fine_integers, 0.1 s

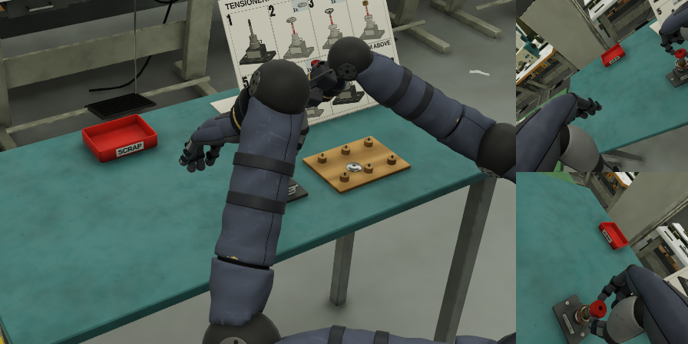R 700 0 112, -1 1 -100, 93 36 0, 14, tips 15 26 124, 16 68 125, 7 43 69, -10 41 61, -22 40 56. L 562 240 228, 0 0 -100, -100 0 0, 96, tips 15 12 123, 21 -106 124, 4 -106 125, -13 -107 122, -28 -104 102. Base. Camera -95 804 852, 60 -56 -58, -67 -74 3
69994,-15,11246,-17692,-25871,-19,1444,1502,2606,12435,1552,6782,12550,690,4317,6938,-1009,4084,6135,-2185,3953,5557,56215,24049,22844,22207,-22212,-7,9600,1503,1198,12309,2111,-10565,12424,400,-10619,12530,-1256,-10691,12154,-2816,-10436,10223,0,0,0

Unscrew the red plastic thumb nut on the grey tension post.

70015,22,11246,-20877,-23294,63,1466,1511,2583,12438,1550,6775,12546,590,4317,7138,-1009,4084,6335,-2085,3953,5757,56215,24067,22839,22209,-22211,-4,9600,1503,1197,12309,2111,-10565,12424,400,-10619,12530,-1256,-10691,12154,-2816,-10436,10223,0,1,0
